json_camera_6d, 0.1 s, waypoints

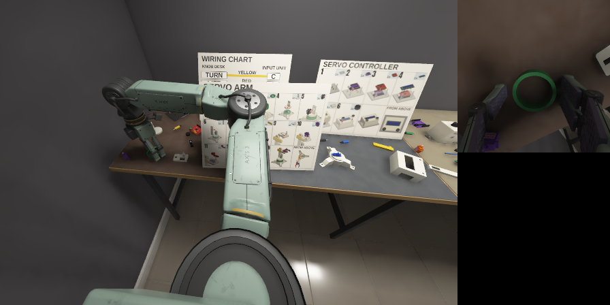R -307 -8 624, 0 67 74, 79 46 -41, 72. Base. Camera 481, 0 -67 -75
{"arm": {"position": [-0.307, -0.008, 0.624], "rotation": [0.619, -0.585, 0.524, 0.785, 0.461, -0.413], "gripper": 0.072}, "base": [0.000, 0.000, 0.000]}

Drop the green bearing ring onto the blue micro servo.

{"arm": {"position": [-0.308, -0.008, 0.624], "rotation": [0.623, -0.584, 0.520, 0.782, 0.467, -0.413], "gripper": 0.032}, "base": [0.000, 0.000, 0.000]}
